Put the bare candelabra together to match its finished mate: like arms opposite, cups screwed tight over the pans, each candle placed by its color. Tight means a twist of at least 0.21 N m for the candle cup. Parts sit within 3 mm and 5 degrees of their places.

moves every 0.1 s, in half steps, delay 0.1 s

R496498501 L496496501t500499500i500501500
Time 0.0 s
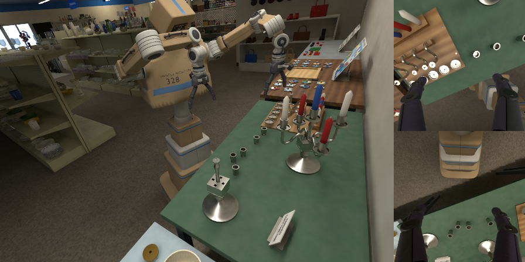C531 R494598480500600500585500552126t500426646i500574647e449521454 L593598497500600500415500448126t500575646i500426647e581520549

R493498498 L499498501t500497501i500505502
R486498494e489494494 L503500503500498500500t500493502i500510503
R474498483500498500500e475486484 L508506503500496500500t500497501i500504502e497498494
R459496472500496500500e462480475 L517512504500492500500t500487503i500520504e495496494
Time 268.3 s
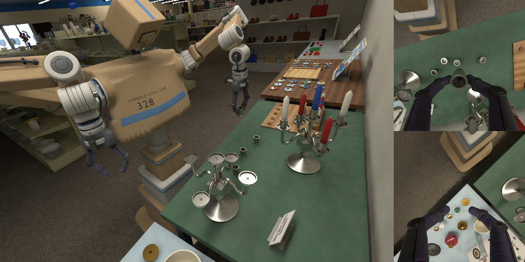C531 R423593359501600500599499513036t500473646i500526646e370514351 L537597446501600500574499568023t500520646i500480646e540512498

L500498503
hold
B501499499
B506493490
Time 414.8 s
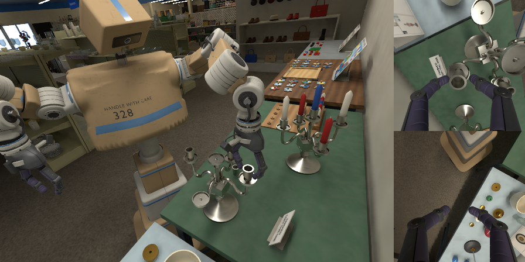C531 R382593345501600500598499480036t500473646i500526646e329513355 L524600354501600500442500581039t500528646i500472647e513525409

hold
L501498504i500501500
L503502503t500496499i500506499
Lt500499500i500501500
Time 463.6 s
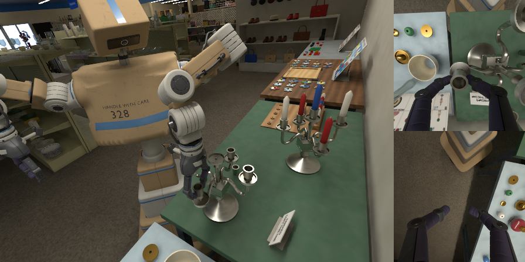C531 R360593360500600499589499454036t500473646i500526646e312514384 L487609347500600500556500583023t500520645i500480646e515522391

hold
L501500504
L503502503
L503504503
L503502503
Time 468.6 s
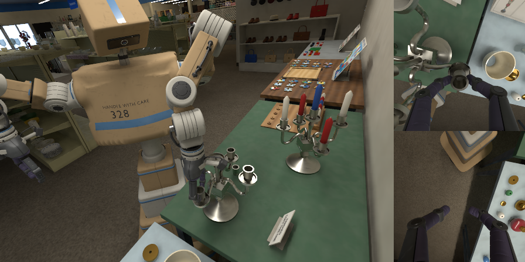C531 R360593360500600499589499454036t500473646i500526646e312514383 L487612346500600500464500407024t500521646i500480646e507512394

L501498501499592501500
L501498501499594501500
L501498501499594501500
L501498501499594501500
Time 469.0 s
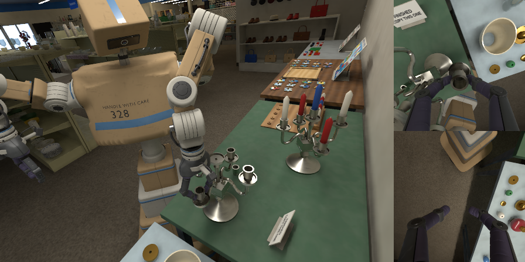C531 R360593360500600499589499454036t500473646i500526646e312514383 L487612346500600501414500449024t500521646i500480646e505511395

L501500501499594501500
L501498501499592499500
L501498501499594499500
L500498500500588500500
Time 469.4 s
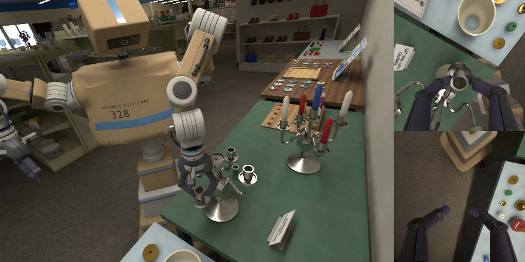C531 R360593360500600499589499454036t500473646i500526646e312514383 L487612347500600500401500514024t500521646i500480646e505511395

L500498500499570501500
L501498501499548501500
L501498501499524501500
hold
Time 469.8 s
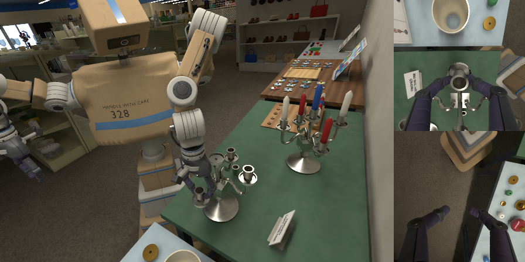C531 R360593360500600499589499454036t500473646i500526646e312514383 L487612347500600500417500555024t500521646i500480646e505511395

L499498501500500500500
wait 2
L501500501t500492498i500511496
Lt500497499i500504499
Lt500501500i500499500
Lt500503500i500497500
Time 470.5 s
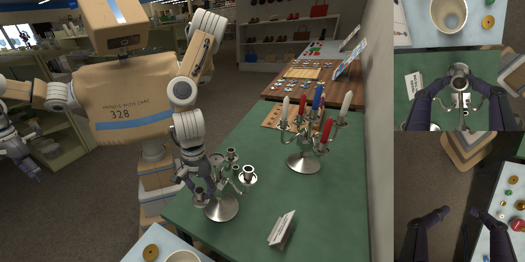C531 R360593360500600499589499454036t500473646i500526646e312514383 L487612347500600500417500556025t500521646i500480646e505511395

Lt500505500i500495500
Lt500506500i500494500
hold
Lt500502500
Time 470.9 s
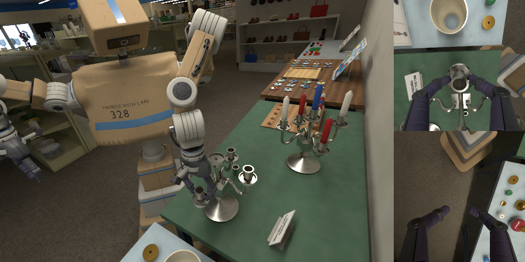C531 R360593359500600499589499454036t500473646i500526646e312514383 L487612346500600500417500556036t500527646i500475646e505511395

hold
hold
L501498501500488500500e510512493
L501498501500476500500e519520491
L500498503500462500500e525526489
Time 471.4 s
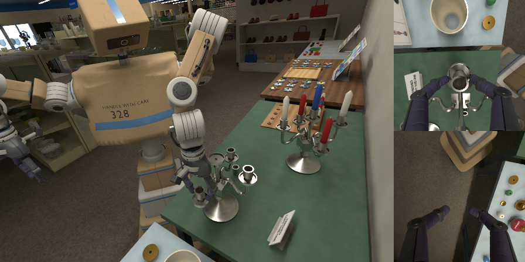C531 R360593360500600499589499454036t500473646i500526646e312514383 L487612346500600500416500554039t500528646i500473646e506511394

L501498504500448500500e526530487
L500498503500424500500e532540485
L503498503500404500500e526540484
L503498503500390500500
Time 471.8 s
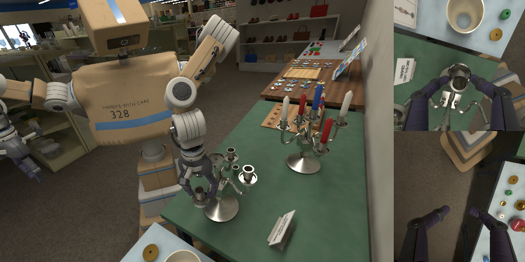C531 R360593360500600499589499454036t500473646i500526646e312514383 L487612346500600500402500519039t500528646i500473646e512517392

L503498503500390500500
L500498503500390500500
L500498503500392500500
L500498503500388500500e500516494
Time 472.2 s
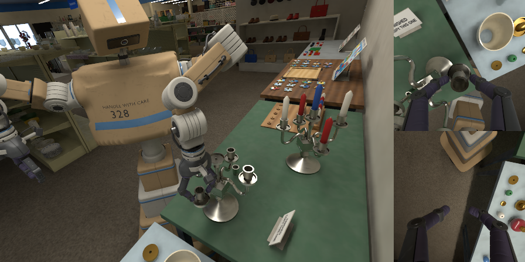C531 R360593360500600499589499454036t500473646i500526646e312514383 L487612346500600500417499445039t500528646i500473646e516523391

L501498504501388501500e500514494
L503496503501390501500e500512494
L503498503500392500500e496508496
L501500504500390500500e496506496
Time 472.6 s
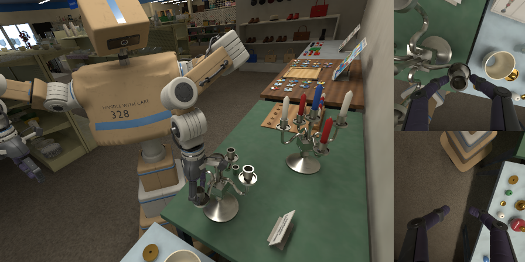C531 R360593360500600499589499454036t500473646i500526646e312514384 L488612346499600500482500402039t500528646i500473646e517525390

L500498503500392500500e495504497
L501496501500390500500e495500497
L503498503501390501500e495502497
L501498504501392501500e497504497
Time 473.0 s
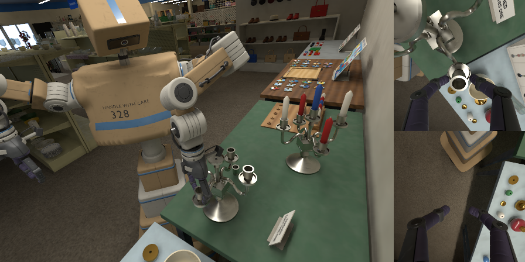C531 R360593360500600499589499454036t500473646i500526646e312514384 L488612346500600499557500418039t500528646i500473646e517526390

L501498504500390500500e496500498
L501496504500388500500e496502498
L501498504500390500500e496502498
L503500503501392501500e497504497
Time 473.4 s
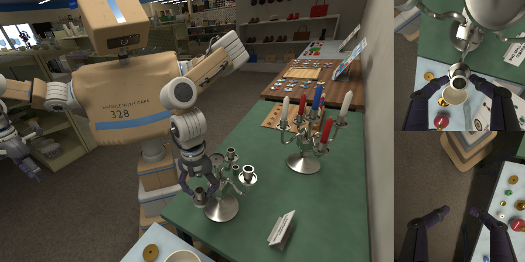C531 R360593360500600499589499454036t500473646i500526646e312514383 L488612347500600499599500483039t500528646i500473646e517526390

L501498501500392500500e496500498
L501498501500390500500e497504497
L501498504500390500500e499502499
L501496504500390500500e497500500
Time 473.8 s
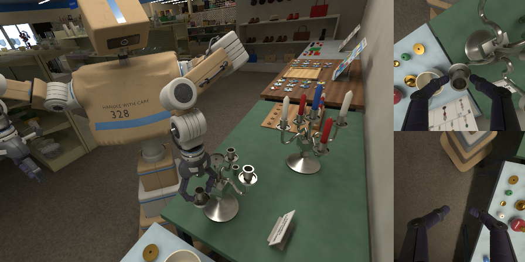C531 R360593360500600499589499454036t500473646i500526646e312513383 L487612346500600500576500565039t500528646i500473646e517526390

L503498503500394500500e497502500
L503498503499414501500e500506497
L503498503499436501500
L500496503500464500500
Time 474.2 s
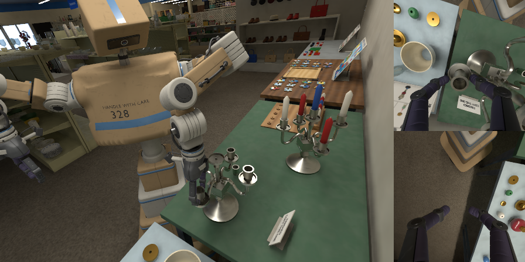C531 R360593360500600499589499454036t500473646i500526646e312514384 L487612347500600500523500597039t500528646i500473646e517526390

L501498501
L500498503500498500500
hold
hold
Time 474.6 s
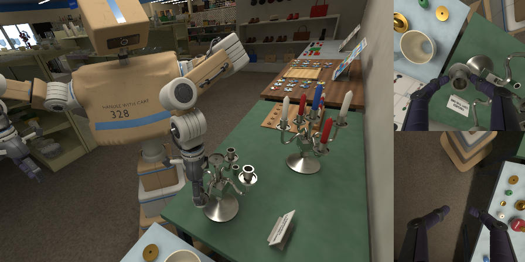C531 R360593360500600499589499454036t500473646i500526646e312513383 L487612346500600500507500600039t500528646i500473646e517527389

L504498504t500499500i500501500
L504496504t500496499i500506499
Lt500499500i500500501
Lt500496499i500505499
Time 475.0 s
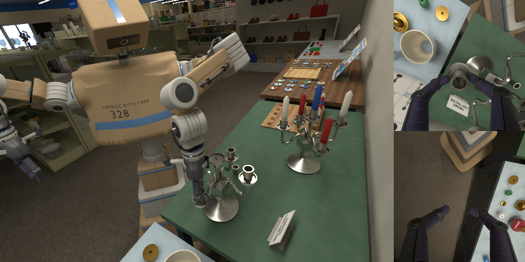C531 R360593360500600499589499454036t500473646i500526646e312513383 L488612347500600500507500600034t500526646i500475646e518527389

L501498504t500500501i500499500
hold
Lt500496501i500504501
Lt500495500i500504501
Lt500494499
Li500506500
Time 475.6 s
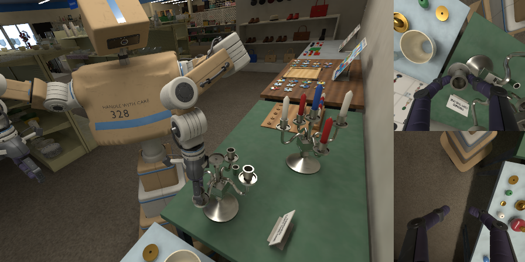C531 R360593360500600499589499454036t500473646i500526646e312513383 L488612347500600500507500600025t500521646i500480647e518527390

Lt500496499i500505498
Lt500493497i500511496
Lt500489496i500515494
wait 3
L503498503500510500500
L503498503500528500500
L503498503500552500500
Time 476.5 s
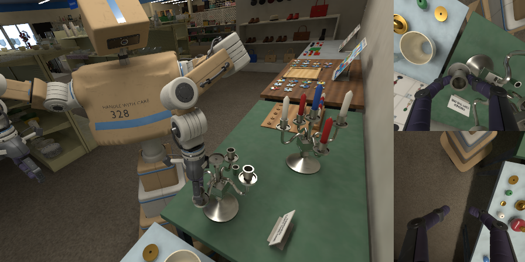C531 R360593360500600499589499454036t500473646i500526646e312513383 L488612347500600500512500599024t500520646i500480646e518527390

L501498504500574500500
L500500503499586501500
L503500503500592500500
L503500503500592500500
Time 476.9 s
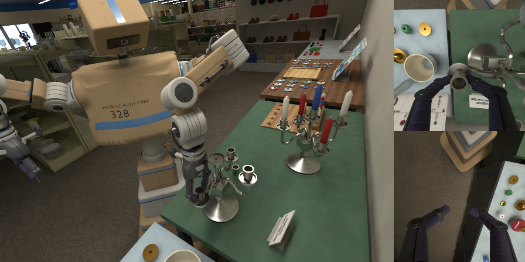C531 R360593360500600499589499454036t500473646i500526646e312513383 L488612347500600500561501579024t500520646i500480646e517525390

L503500503500592500500
L501500504500594500500
L501498504500592500500
L501498504500594500500
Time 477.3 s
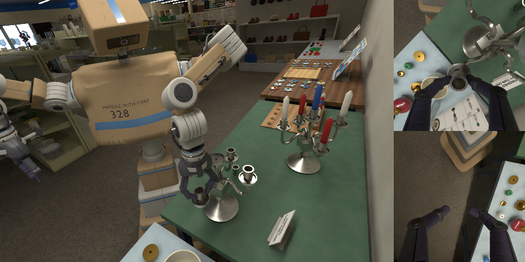C531 R360593360500600499589499454036t500473646i500526646e312513383 L488613347500600500597500524024t500520646i500479646e516522391

L503500503500592500500
L503500503499592501500
L504498504499592501500
L504498504499592499500
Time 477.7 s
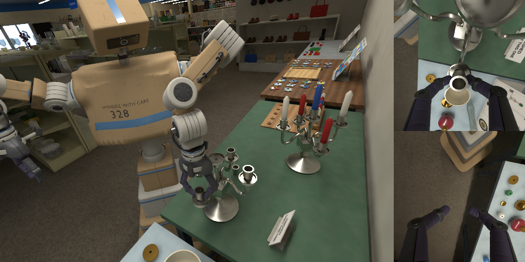C531 R360593360500600499589499454036t500473646i500526646e312513383 L488613346499600500592501460024t500520646i500479646e514520391

L504500504499594499500
L501500504500590500500
L501498504500592500500
L504498504499592499500
